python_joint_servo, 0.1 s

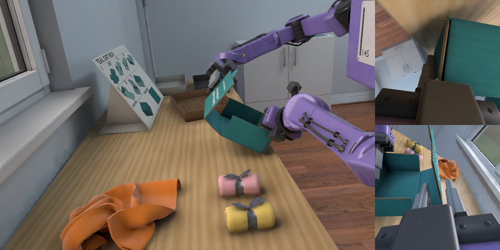R joints 49 76 115 107 -1 -54 -129, 491 -180 939, 22 96 -16, 71 -4 71, 30. L joints 52 41 93 125 24 35 -22, 373 -88 826, 27 -83 -49, 85 -4 53, 14. Torso joints 684. Base. Camera 535 733 1172, 6 -93 -35, -99 -3 -11
right.servo_j([0.857, 1.330, 2.005, 1.876, -0.021, -0.936, -2.243])
right.gripper.move(0.030)
left.servo_j([0.909, 0.715, 1.624, 2.188, 0.420, 0.616, -0.390])
left.gripper.move(0.014)
torso.move(0.684)
base.move(0.000, 0.000, 0.000)

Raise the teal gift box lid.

right.servo_j([0.921, 1.322, 1.970, 1.874, -0.131, -0.891, -2.085])
left.servo_j([0.974, 0.707, 1.606, 2.160, 0.568, 0.609, -0.410])
left.gripper.move(0.000)
